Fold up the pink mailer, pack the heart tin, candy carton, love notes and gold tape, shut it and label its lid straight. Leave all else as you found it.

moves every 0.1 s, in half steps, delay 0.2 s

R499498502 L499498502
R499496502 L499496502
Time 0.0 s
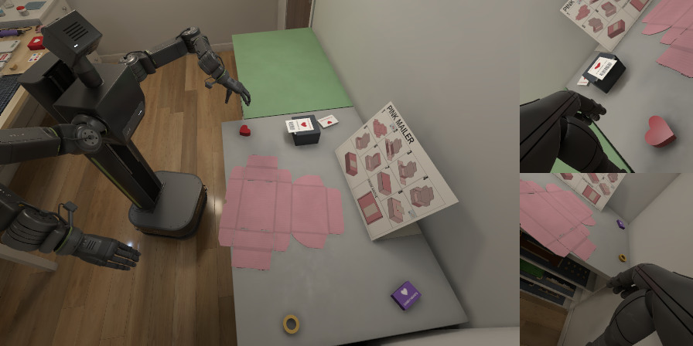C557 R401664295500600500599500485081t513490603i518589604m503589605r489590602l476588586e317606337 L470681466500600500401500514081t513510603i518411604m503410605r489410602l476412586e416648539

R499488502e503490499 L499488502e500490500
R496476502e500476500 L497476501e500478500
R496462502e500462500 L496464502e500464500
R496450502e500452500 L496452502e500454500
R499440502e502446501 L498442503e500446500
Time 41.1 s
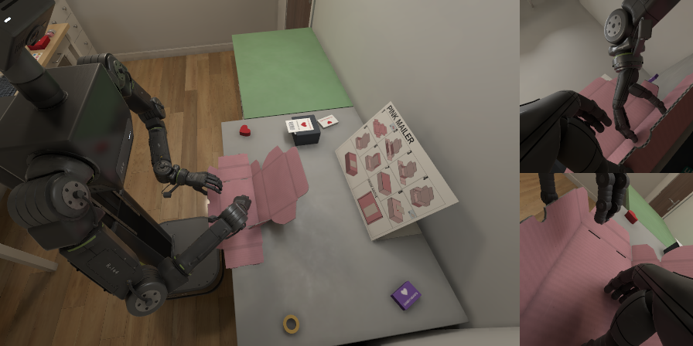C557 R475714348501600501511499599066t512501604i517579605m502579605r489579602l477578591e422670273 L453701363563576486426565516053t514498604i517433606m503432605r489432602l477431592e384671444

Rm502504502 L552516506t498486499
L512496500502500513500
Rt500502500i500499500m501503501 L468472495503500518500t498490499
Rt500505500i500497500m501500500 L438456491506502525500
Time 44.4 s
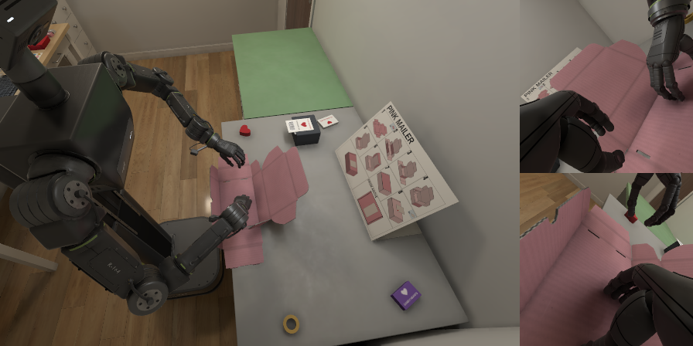C557 R475714348500600501511499599066t513499604i517577605m503578605r489579602l477578590e422670274 L471696394533593484415537538025t513478604i517442605m503439605r489441602l477438592e391650467

L576540576495536492500t500501500i500501500m500501500l500501500
L596550553499538497500t500497500i500502500m500501500l500501500
L601556530502538501500t500502500i500498500e631484472
L591560508505534503500t500501500
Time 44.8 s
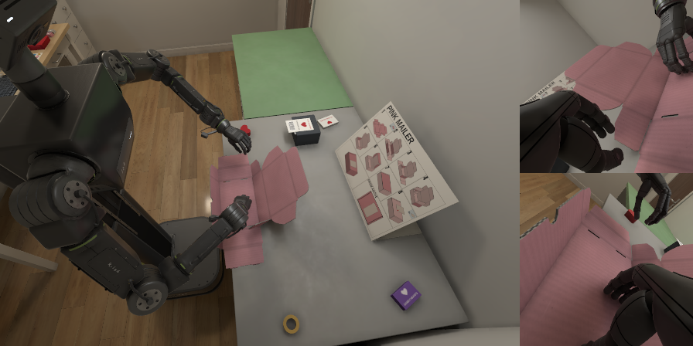C557 R475714348501600501511499599066t513499604i517577605m503578605r489579602l477578590e422670274 L478701412536589473428545552021t513476604i517445605m503442605r489443602l477440592e393639475

L559554484505528503500
L529544464503520502500
L501522456
L482502456502502501500
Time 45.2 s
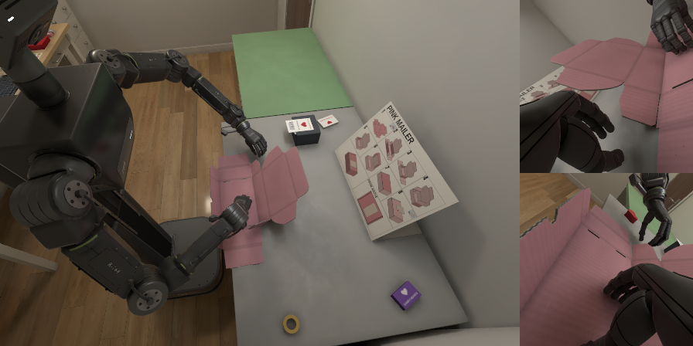C557 R475714348500600501511499599066t513499604i517577605m503578604r489579602l477578590e422670274 L493711415530589467440545566023t513478604i517443605m503443605r489443602l477441592e413638469

L461482465502494501500
L445464471500488500500t500502501
L437456464500478500500
L436456452500468500500
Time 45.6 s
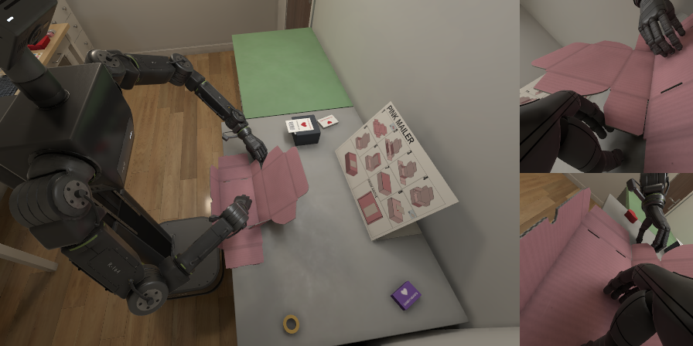C557 R475714348500600501511499599066t513499604i517577605m503578604r489579602l477578590e422670274 L491712408528590467442543569022t513478604i517443605m503443605r489443602l477441592e414640467

L448462438500462500500t500499500
L465466430500458500500i501500501
L488478423500456500500
L507490418498456499500
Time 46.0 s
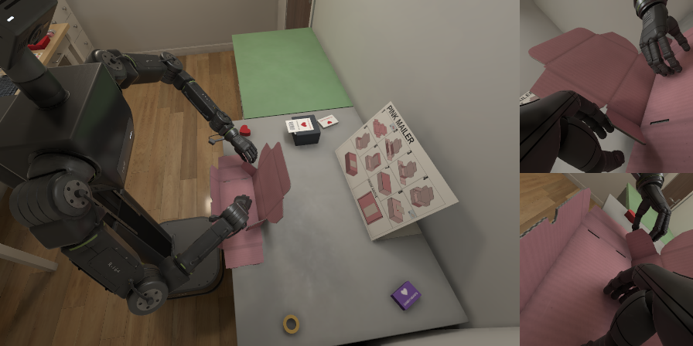C557 R475714348500600501511499599066t513499604i517577605m503578604r489579602l477578590e422670274 L481705401533590472431543558023t512479605i517443605m503443605r489443602l477441592e402642471

L524506421498458496500
L534518427497462493500
L536520445496470491500i500498500
L529514459497478489500e493556430
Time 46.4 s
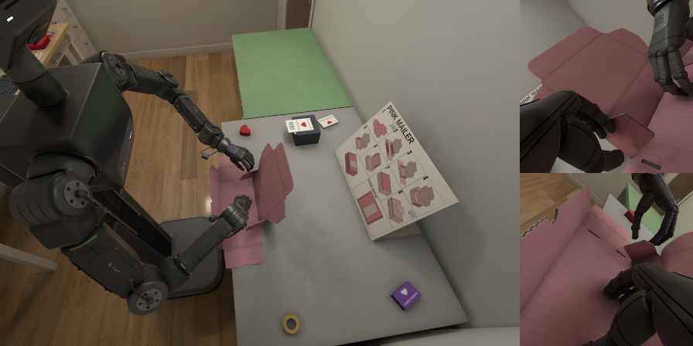C557 R475714348500600501511499599066t513499604i517577605m503578604r489579602l477578590e422670274 L481703388539590480419544540022t512478605i518444606m503443605r489443602l477441592e397656461

L512490484498488492500e493522473
L493462503499498495500t500501500i500497500m500499500r500499500l500499500e495490516
L479442520499506497500
L466434526499510497500t500502500i500497500
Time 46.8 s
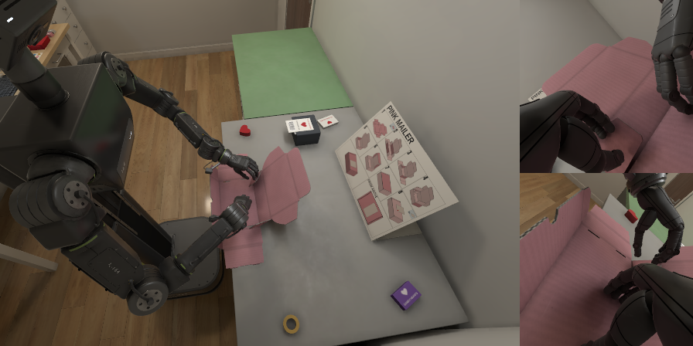C557 R475714348500600501511499599066t513499604i517577605m503579604r489579602l477578590e422670274 L485704381546587484417549527022t512478605i518443606m503443605r489443602l477441592e396666449

L438446526500510500500t500507500i500493500m500494500r500493500l500493500
L407460519500510500500t500502500i500499500m500498500r500498500l500498500
L381472512500512500500t500506500i500496500m500494500r500494500l500494500
L367480508500512500500t500501500i500501500m500499500r500499500l500499500e412450549
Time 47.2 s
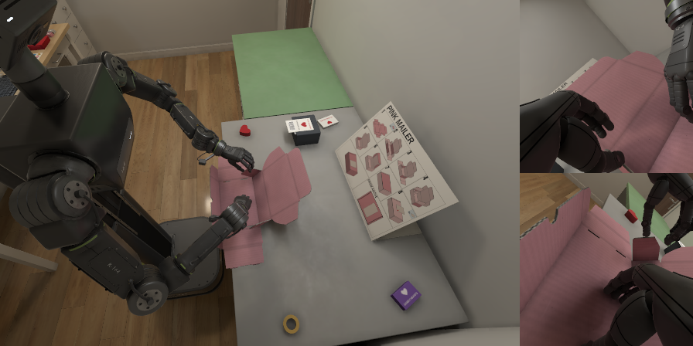C557 R475714348500600501511499599066t513499604i517577605m503578604r489579602l477578590e422670274 L479694385547587482419550530028t512481605i518439606m503441605r489440602l477439592e393660458

L362484508500512500500t500507500i500494500m500494500r500494500l500494500
L365488507499512502500t500501500i500499500m500499500r500499500
L392512505499512502500t500506500i500494500m500494500r500495500l500495500
L425544504499510502500t500509500i500491500m500490500r500491500l501495500
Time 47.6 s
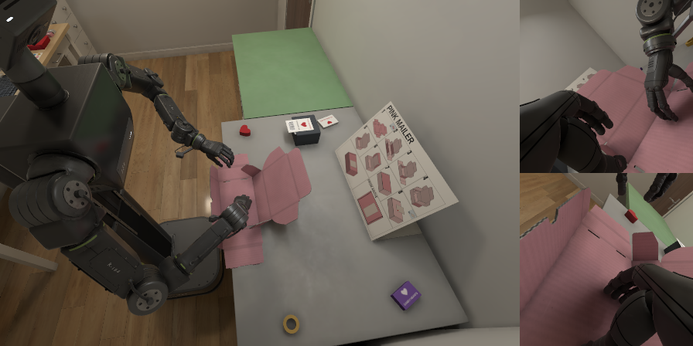C557 R475714348500600501511499599066t513499604i517577605m503578604r489579602l477578590e422670274 L458690387546586480421550535037t512485605i518436606m503436605r489435602l477434592e379652466

L463576503500508500500t500515500i500485500m500485500r500486500l501491498
L489592503502508501500t500514500i500487500m500487500r500487500l500491497
L518576509501514503500m500492500r500491500l499491497
L546544514501520503500
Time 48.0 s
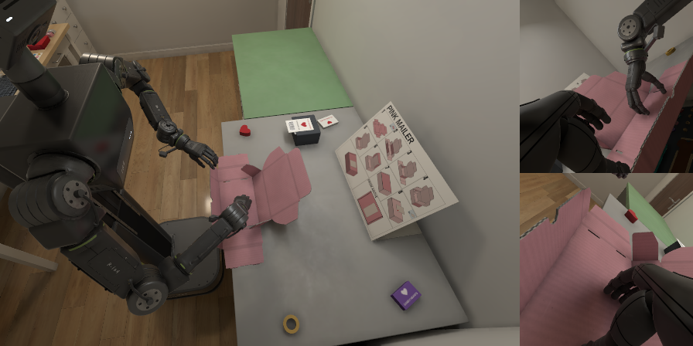C557 R475714348500600501511499599066t513499604i517577605m503578604r489579602l477578590e422670274 L443695388545586477423551539058t512495605i518425606m503425605r489425603l477425592e367647468

L570510512499526502500
L588486504500528500500
L591476489500528500500
L587476473502528501500
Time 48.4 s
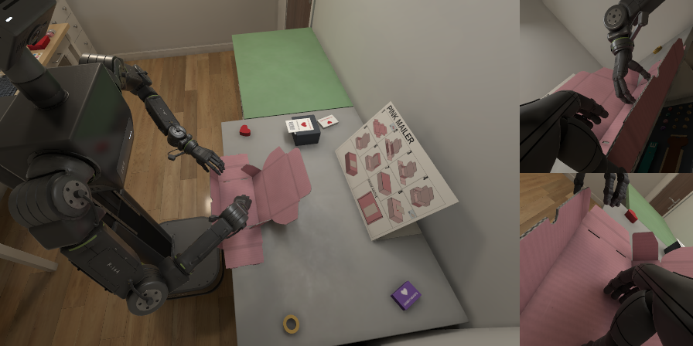C557 R475714348501600501511499599066t513499604i517577605m503579604r489579602l477578590e422670274 L448704389542587472427550547075t512505605i518417606m503417605r489417603l476418589e371650467

L569478451502524501500t500499500
L552480433500520500500t500498500
L524486421500514500500t500497500
L501492414500510500500e563518470
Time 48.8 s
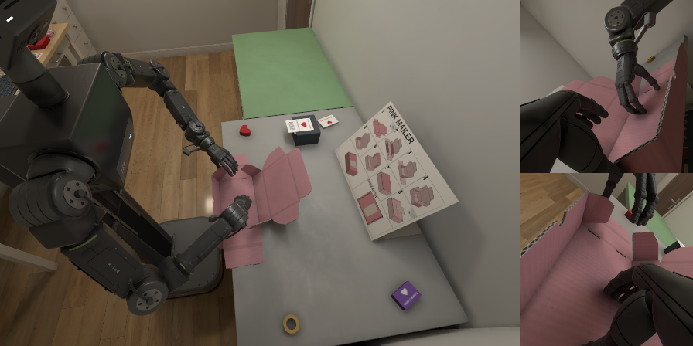C557 R475714348501600501511499599066t513499604i517577605m503578604r489579602l477578590e422670274 L462700385537587466436550558077t513507604i518417606m503417605r489417603l477418589e391647470

L481500419t500496501e540526468
L472506430e520532467
L479494457e509520482
L497474486499496502500e507498500
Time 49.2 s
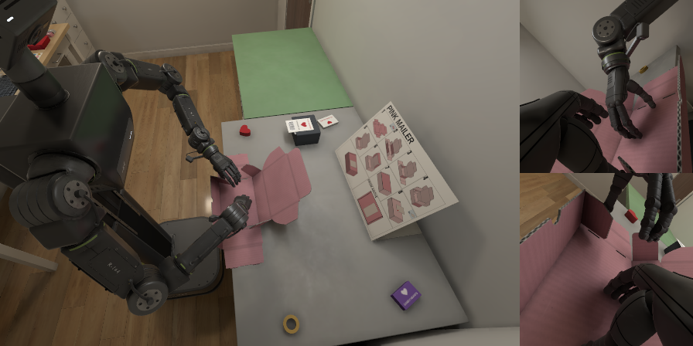C557 R475714348500600501511499599066t513499604i517577605m503578604r489579602l477578590e422670274 L464699372535587464440550562075t512505604i518417606m503417605r489417603l476418589e402650465

L513452513499492502500t501499500
L522440530500490500500
L513444548498490496500t501500500
L496456565494490491500t501502500
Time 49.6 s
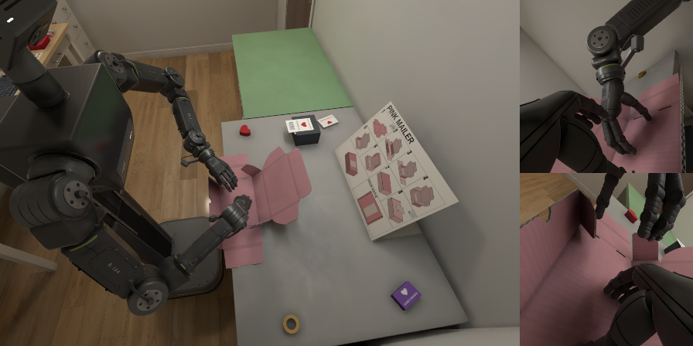C557 R475714348500600501511499599066t513499604i517577605m503578604r489579602l477578590e422670274 L462695367535587464439550561073t512503605i518417606m503417605r489417603l476418589e404651464

L478476575487492487500
L461490579484492483500e377484529
L453500577485494482500
L454506565487496483500
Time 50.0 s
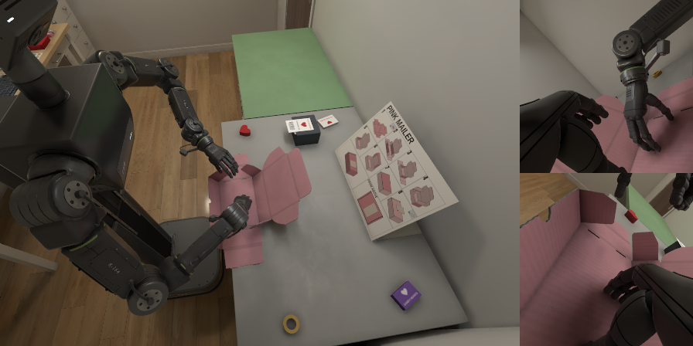C557 R475714348500600501511499599066t513499604i517577605m503578604r489579602l477578590e422670274 L462687377540584464437554556074t513504605i518417606m503417605r489416603l476418589e396645470

L460508551489498487500
L465518554494496491500
L464522563497492493500
L458524573495490492500
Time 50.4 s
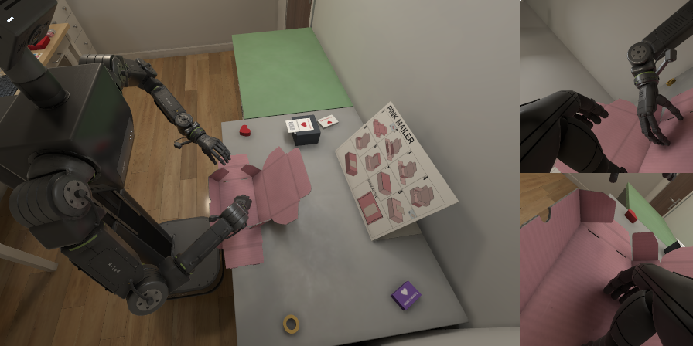C557 R475714348500600501511499599066t513499604i517577605m503578604r489579602l477578590e422670274 L455685388550575456443566549074t513504605i518417606m503417605r489416603l476418589e372647469

L445524588489490487500
L439522597485490482500
L452516576
L472510542494494491500
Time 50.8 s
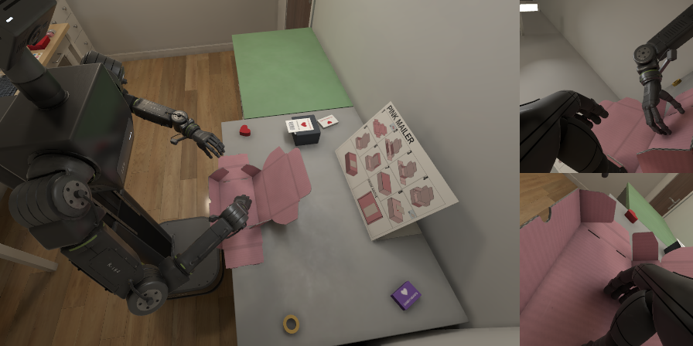C557 R475714348500600501511499599066t513499604i517577605m503578604r489579602l477578590e422670274 L449688398555571455445571544074t513504605i518417606m503417605r489416603l476418589e345656447

hold
hold
L502502501
hold
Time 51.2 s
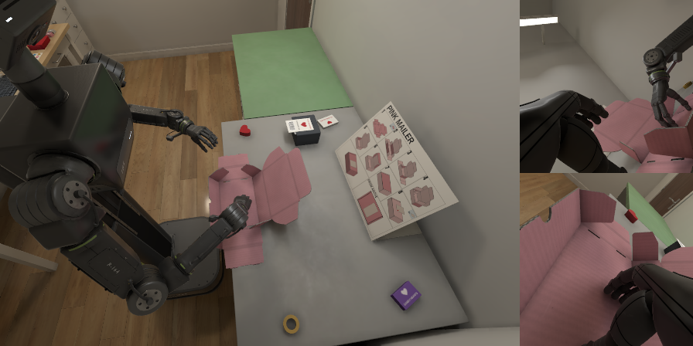C557 R475714348501600501511499599066t513499604i517577605m503579604r489579602l477578590e422670274 L442690408561564454449577538074t513504605i518417606m503417605r489416603l476418589e336657436

hold
hold
L504500500
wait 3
L507536500
L509572501e523534470
